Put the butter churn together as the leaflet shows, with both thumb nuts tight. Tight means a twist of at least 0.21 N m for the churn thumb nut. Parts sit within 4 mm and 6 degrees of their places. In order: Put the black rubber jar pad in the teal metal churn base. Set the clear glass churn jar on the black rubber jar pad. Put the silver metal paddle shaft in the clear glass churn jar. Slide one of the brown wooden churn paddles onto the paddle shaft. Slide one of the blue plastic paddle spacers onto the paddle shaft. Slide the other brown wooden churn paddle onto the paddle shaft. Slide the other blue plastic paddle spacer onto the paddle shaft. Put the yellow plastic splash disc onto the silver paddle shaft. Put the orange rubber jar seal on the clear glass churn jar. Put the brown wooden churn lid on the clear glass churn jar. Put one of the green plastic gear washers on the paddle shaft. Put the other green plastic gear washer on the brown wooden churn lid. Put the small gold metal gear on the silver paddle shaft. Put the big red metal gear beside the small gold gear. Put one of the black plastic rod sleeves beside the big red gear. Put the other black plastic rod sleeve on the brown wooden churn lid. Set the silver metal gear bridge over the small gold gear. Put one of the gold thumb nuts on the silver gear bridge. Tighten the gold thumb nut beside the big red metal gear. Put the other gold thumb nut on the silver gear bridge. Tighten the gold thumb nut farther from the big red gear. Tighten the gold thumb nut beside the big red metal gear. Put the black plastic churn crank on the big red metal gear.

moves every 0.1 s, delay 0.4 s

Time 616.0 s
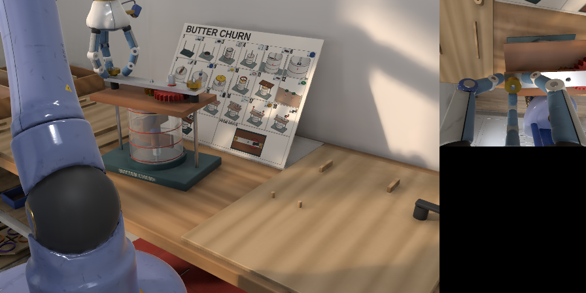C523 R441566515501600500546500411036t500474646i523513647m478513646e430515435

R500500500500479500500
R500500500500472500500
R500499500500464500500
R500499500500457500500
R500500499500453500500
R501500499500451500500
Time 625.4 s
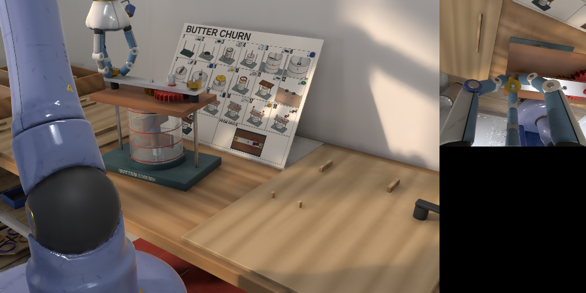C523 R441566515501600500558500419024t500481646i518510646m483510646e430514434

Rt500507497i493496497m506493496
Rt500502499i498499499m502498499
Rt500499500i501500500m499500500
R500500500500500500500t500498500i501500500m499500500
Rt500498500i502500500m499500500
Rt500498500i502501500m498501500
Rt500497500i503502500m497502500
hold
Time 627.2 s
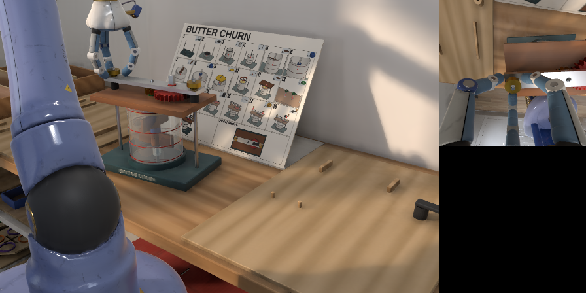C523 R441566515501600500546500411035t500474646i522513647m478513647e430515435

R500500500500472500500
R500499500500464500500
R500499499500457500500
R500500499500453500500
R501500500500451500500
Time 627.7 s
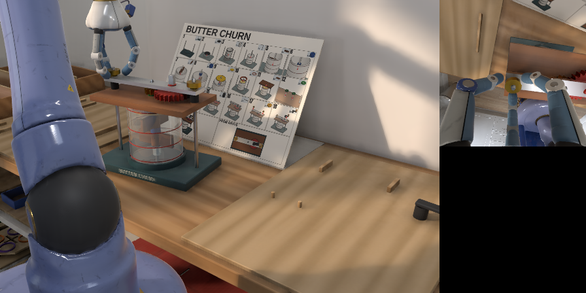C523 R441566515501600500566500425036t500474646i522513647m477513647e431514435

R500499500500450500500
R500499500500450500500e505498500
R500500500500450500500e504499500
R500500500500450500500
R501500500500450500500
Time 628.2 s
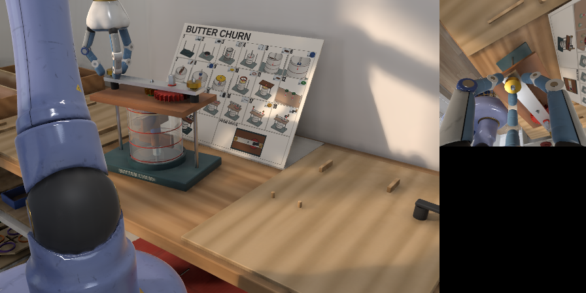C523 R441566514501600501600499491036t500474646i522513647m477513647e435512434

R501500500500450500500
R500500500499450500500
R500500500499451500500
R500500500500451500500
R500499499500450500500
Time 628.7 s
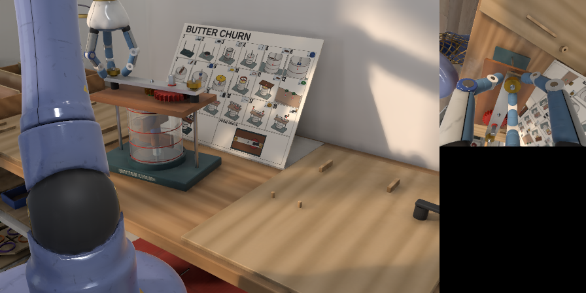C523 R442566513500600501558499582036t500473646i522513647m477513647e438511433

R500499499500450500500
R500500500500450500500e504499500
R500500500500450500500e503500501
R500500500499450500500e505500501
R500499500500450500500e506499501
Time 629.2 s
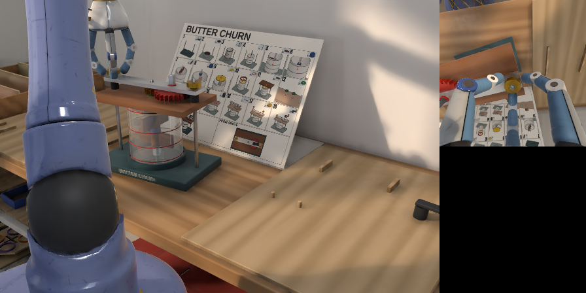C523 R443566513500600500468500595036t500473646i522513647m477513647e442510433

R500500500500450500500
R500500499500450500500
R500500500500450500500
R500499500500450500500
R500499500500450500500
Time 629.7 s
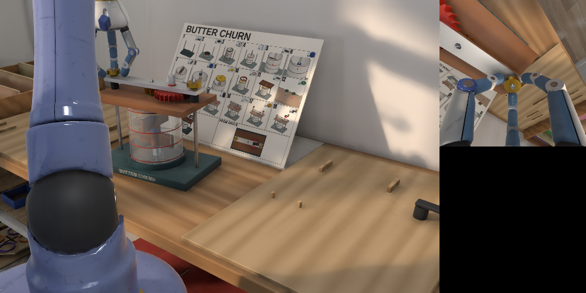C523 R443566514499600500404500529036t500474646i522513647m477513647e445510433

R500500500500452500500
R500500500500455500500
R500500500500461500500
R500500499500468500500
R501500500500476500500
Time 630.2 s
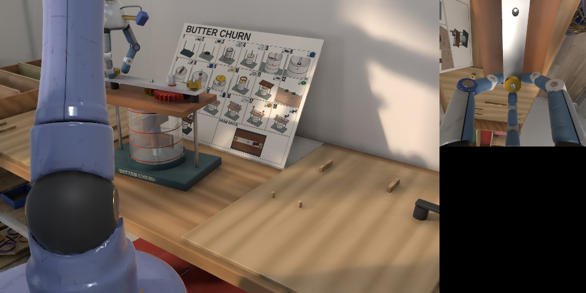C523 R443566515500600499420500439036t500473646i522513647m477513647e449510434

R500499500500483500500
R500500500500491500500
hold
hold
hold
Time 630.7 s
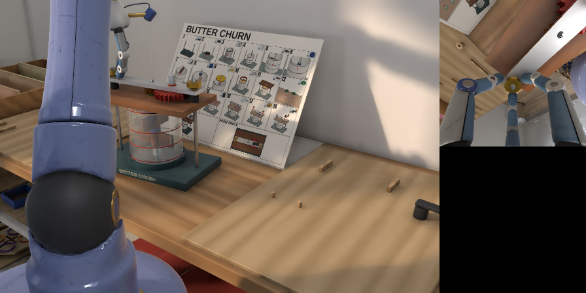C523 R442566515501600499470499405036t500473646i522513647m477513647e452510434

Rt500504500i496498500m504498500
hold
Ri496498500m504498500
Rt500504500i496498500m504498500
Rt500504501i499500500m504498500
Rm504497500
Rt500500499i497498499m502499499
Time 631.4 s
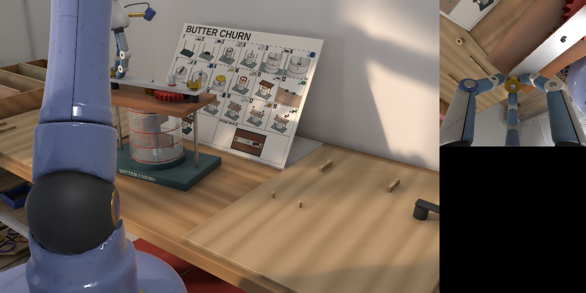C523 R442566515501600499475499403031t500476646i520512647m480512647e452510434

Rt500503498i492495497m506496497
Rt500505497i490494496m508495496
hold
Ri492495496
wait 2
Rt500505498i492495496m508496496
hold
Rt500506497i491494495m509495495
Rt500507497i489493495m510494495
Rt500508497
Rt500507497
R500499500500503500500
